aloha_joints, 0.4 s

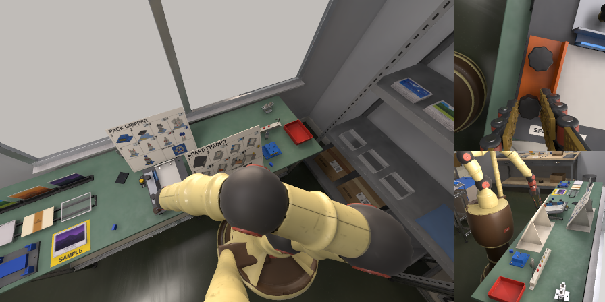R joints -67 -20 84 82 -20 28 144, 243 399 92, 20 6 -98, 84 50 20, 27. Torso joints 259. Base. Camera 37 187 952, 47 -7 -88, -13 -99 0
[-1.178, -0.352, 1.464, 1.427, -0.344, 0.493, 2.509, 0.20, 0.259, 0.000, 0.000, 0.000]

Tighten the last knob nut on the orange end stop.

[-1.181, -0.360, 1.475, 1.420, -0.349, 0.500, 2.594, 0.31, 0.259, 0.000, 0.000, 0.000]
